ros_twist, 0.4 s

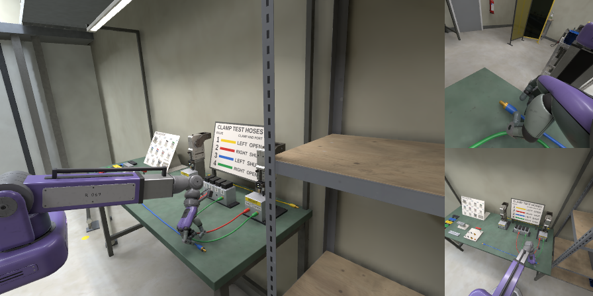R 551 -134 27, 20 -33 -92, -94 -33 -8, 11, tips 17 27 104, 17 69 105, 6 36 86, -8 31 78, -18 32 70. Base. Camera 223 -861 586, 53 82 -24, 83 -55 -6

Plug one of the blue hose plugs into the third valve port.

twist: {linear: {x: 0.010, y: -0.022, z: -0.065}, angular: {x: 0.03, y: -0.09, z: 0.01}}
gripper: {position: 0.011}
thumb: {thumb_x: 0.000, thumb_y: 0.000, thumb_z: 0.000}
index: {index_x: 0.000, index_y: 0.000, index_z: 0.000}
middle: {middle_x: 0.000, middle_y: 0.000, middle_z: 0.000}
ring: {ring_x: 0.000, ring_y: 0.000, ring_z: 0.000}
little: {little_x: 0.000, little_y: 0.000, little_z: 0.000}
cmd_vel: {linear: {x: 0.000, y: 0.000}, angular: {z: 0.000}}
